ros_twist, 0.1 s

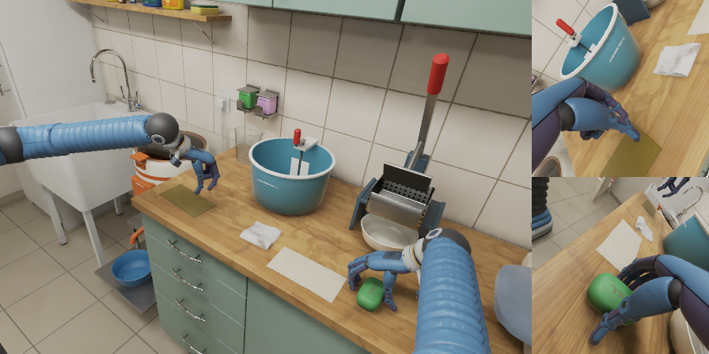R 793 -548 17, 0 0 -100, 5 100 0, 88, tips 15 -10 141, 23 93 142, 6 93 142, -10 94 137. L 766 19 113, 0 0 -100, -91 42 0, 11, tips 17 -24 144, 15 -64 142, 6 -34 81, -9 -32 71. Camera 179 -591 669, 72 46 -52, 57 -82 6

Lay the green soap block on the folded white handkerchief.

right_twist: {linear: {x: 0.000, y: 0.000, z: 0.000}, angular: {x: 0.00, y: 0.00, z: 0.00}}
right_gripper: {position: 0.078}
right_thumb: {thumb_x: 0.000, thumb_y: 0.015, thumb_z: 0.000}
right_index: {index_x: 0.000, index_y: -0.020, index_z: 0.000}
right_middle: {middle_x: 0.000, middle_y: -0.017, middle_z: 0.000}
right_ring: {ring_x: 0.000, ring_y: -0.017, ring_z: 0.000}
left_twist: {linear: {x: 0.000, y: 0.000, z: 0.000}, angular: {x: 0.00, y: 0.00, z: 0.00}}
left_gripper: {position: 0.010}
left_thumb: {thumb_x: 0.000, thumb_y: 0.000, thumb_z: 0.000}
left_index: {index_x: 0.000, index_y: 0.000, index_z: 0.000}
left_middle: {middle_x: 0.000, middle_y: 0.000, middle_z: 0.000}
left_ring: {ring_x: 0.000, ring_y: 0.000, ring_z: 0.000}
